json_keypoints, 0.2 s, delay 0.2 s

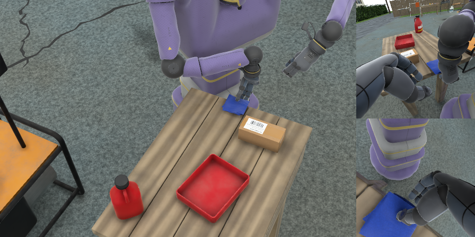R 329 -90 803, 31 -53 -79, -39 68 -62, 30, tips 27 5 105, 26 50 106, 7 50 106. L 410 45 939, -45 -23 -86, -48 88 1, 20, tips 27 -16 106, 26 -52 107, 7 -52 107. Camera 1289 -881 2112, -58 30 -75, 52 85 -6
{"right": {"points": [290.9, -25.9, 897.4, 338.4, -106.8, 818.6, 318.9, -72.9, 787.8], "thumb": [27.4, 4.9, 105.5], "index": [26.3, 50.3, 106.4], "middle": [7.2, 50.3, 106.4]}, "left": {"points": [464.0, 73.6, 1042.4, 400.6, 62.8, 939.2, 419.5, 28.0, 938.8], "thumb": [27.3, -16.3, 106.2], "index": [26.3, -51.5, 106.6], "middle": [7.2, -51.5, 106.6]}}

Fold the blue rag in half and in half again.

{"right": {"points": [286.6, -20.0, 882.2, 338.9, -109.1, 816.2, 321.4, -78.7, 780.4], "thumb": [27.5, 5.2, 105.4], "index": [26.3, 50.1, 106.3], "middle": [7.2, 50.1, 106.3]}, "left": {"points": [464.0, 73.3, 1042.5, 400.5, 62.9, 939.2, 419.6, 27.7, 938.8], "thumb": [27.3, -16.6, 106.1], "index": [26.3, -52.1, 106.4], "middle": [7.2, -52.1, 106.4]}}
